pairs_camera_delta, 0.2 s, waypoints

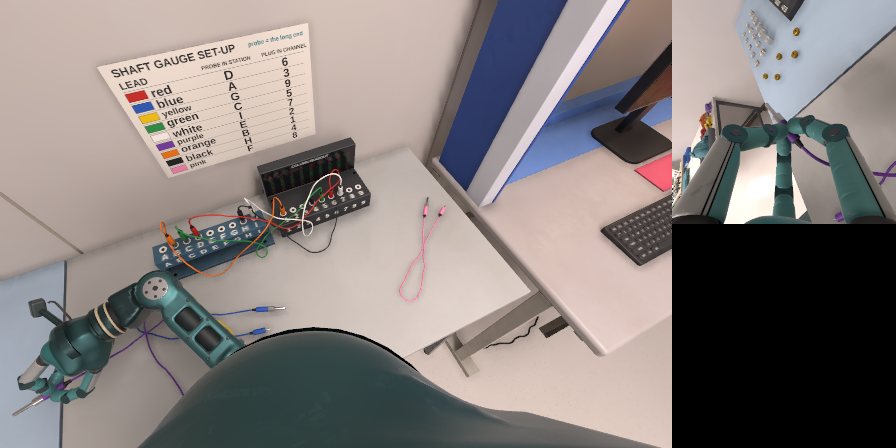R -485 280 535, -63 75 21, 46 14 88, 4, tips 0 -4 146, 11 7 151, -12 7 151. Base. Camera 1646, 0 -56 -83

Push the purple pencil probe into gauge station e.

position x=+2 y=-65 z=-48 rotation rx=-1.3 ry=-3.9 rz=-0.1 grip=-4 thumb thumb_x=+0 thumb_y=+1 thumb_z=+0 index index_x=-15 index_y=-8 index_z=-9 middle middle_x=+15 middle_y=-8 middle_z=-9 | base forward=+0 left=+0 turn_left=+0.0
